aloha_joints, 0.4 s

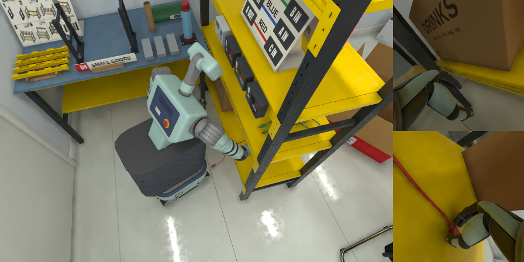R joints 53 28 -27 54 82 -40 -77, 649 -186 314, 35 -10 -93, 28 96 0, 26, tips 13 20 104, 17 58 105, 3 60 105. L joints 12 29 -30 112 129 78 -101, 444 222 366, 22 -18 -96, -73 -69 -4, 44, tips 13 -11 105, 18 -67 105, 3 -68 105. Torso joints 8. Base. Camera -139 -680 1829, 24 44 -86, 84 -54 -5
[0.216, 0.505, -0.523, 1.948, 2.259, 1.364, -1.771, 0.54, 0.013, -0.011, 0.105, 0.018, -0.067, 0.105, 0.003, -0.068, 0.105, 0.927, 0.493, -0.471, 0.937, 1.432, -0.690, -1.341, 0.33, 0.013, 0.020, 0.104, 0.017, 0.058, 0.105, 0.003, 0.060, 0.105, 0.008, 0.000, 0.000, 0.000]

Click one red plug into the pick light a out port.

[0.216, 0.505, -0.523, 1.948, 2.259, 1.364, -1.772, 0.54, 0.013, -0.011, 0.105, 0.018, -0.068, 0.105, 0.003, -0.067, 0.105, 0.940, 0.486, -0.465, 0.907, 1.450, -0.692, -1.370, 0.29, 0.012, 0.020, 0.104, 0.018, 0.058, 0.105, 0.003, 0.058, 0.105, 0.008, 0.000, 0.000, 0.000]
